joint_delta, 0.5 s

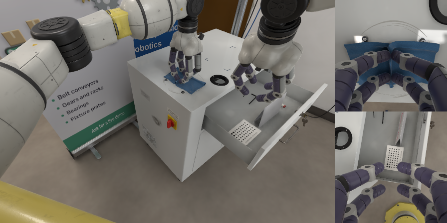R joints 136 15 -129 102 -71 65 6, 733 -144 1001, 34 -16 -93, -42 -91 0, 28, tips 29 -27 235, 29 26 234, -29 27 235, -29 -27 235. L joints 94 13 -88 53 -89 94 -83, 910 163 875, 1 0 -100, -54 -84 0, 0, tips 30 11 234, 29 -14 234, -29 -13 234, -29 12 234. Torso joints 530. Camera 149 23 1397, 67 20 -71, 29 -96 0

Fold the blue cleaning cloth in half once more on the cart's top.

R500500500500500500500501t500500500i500500500m500500500r500501500 L518495505482507520488500t500482491i500529487m500526487r500474487
